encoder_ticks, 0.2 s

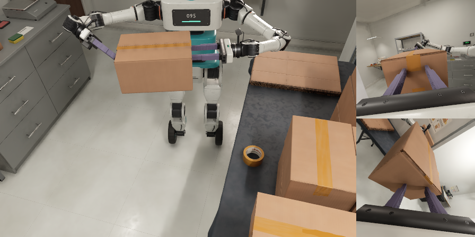R joints 87 70 -60 76 -45 78 -107, 544 -318 503, 39 81 -44, 69 6 72, 63. L joints 68 49 -55 97 -33 46 -63, 508 34 507, 10 -99 0, -99 -10 0, 64. Torso joints 402. Base. Camera 1640 107 1248, -69 -10 -71, -9 99 -6
3034,2844,1367,2914,1535,2937,832,63,2817,2603,1426,3148,1675,2577,1332,64,402,0,0,2048

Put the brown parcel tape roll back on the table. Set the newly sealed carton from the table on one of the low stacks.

3030,2832,1366,2925,1548,2931,836,64,2822,2591,1414,3159,1662,2551,1342,64,402,2,0,2048
